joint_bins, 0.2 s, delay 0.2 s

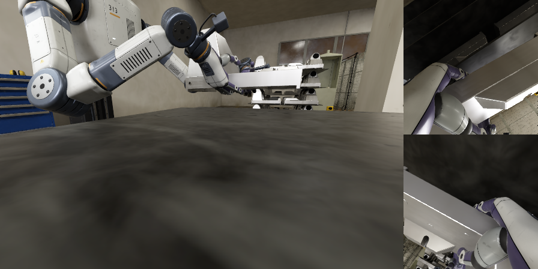R joints 25 17 -18 103 -120 71 -38, 601 -35 830, 43 90 11, 10 7 -99, 61, tips 15 21 124, 21 109 123, 4 85 125, -13 90 121, -27 105 102. L joints 36 31 -16 76 93 -83 108, 630 176 825, 15 -98 14, -9 12 99, 96, tips 15 12 123, 22 -101 126, 4 -106 126, -12 -107 121, -28 -101 104. Torso joints 555. Base. Camera 693 -592 767, -35 91 -24, 94 35 0

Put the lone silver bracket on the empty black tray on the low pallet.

128 128 128 127 128 128 128 66 128 127 128 128 129 128 128 128 128 128 127 128 128 128 128 128 128 128 127 128 128 126 229 128 128 128 128 127 128 128 128 128 128 128 128 128 127 128 128 128 128 128
